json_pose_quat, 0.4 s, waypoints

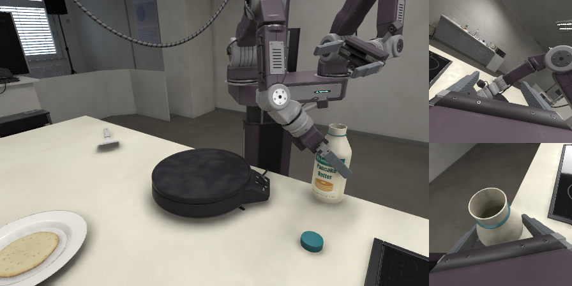R 451 -18 965, 12 70 -71, 99 -17 0, 110. L 392 -24 1228, 43 -90 -7, -81 -42 40, 110. Camera 1009 -428 1301, -91 11 -40, 14 99 -4
{"right": {"position": [0.451, -0.018, 0.965], "rotation": [0.248, -0.708, -0.594, -0.291], "gripper": 0.110}, "left": {"position": [0.392, -0.024, 1.228], "rotation": [0.474, 0.686, -0.256, 0.489], "gripper": 0.110}}

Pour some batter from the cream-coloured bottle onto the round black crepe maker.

{"right": {"position": [0.451, -0.014, 0.960], "rotation": [0.245, -0.710, -0.590, -0.295]}, "left": {"rotation": [0.474, 0.685, -0.256, 0.490]}}
